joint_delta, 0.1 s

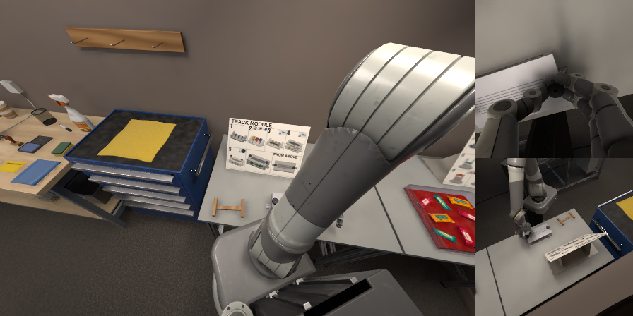R joints 56 9 -18 142 -4 34 52, 149 -309 85, -1 0 -100, -76 -65 1, 19, tips 0 -20 175, 30 10 175, 0 23 178, -30 94 177. Torso joints 774. Base. Camera 11 131 787, 59 -21 -78, -34 -94 0

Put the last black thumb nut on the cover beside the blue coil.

R501499505501507498740485t500517493i500497499m500473489r500500500 B500500500
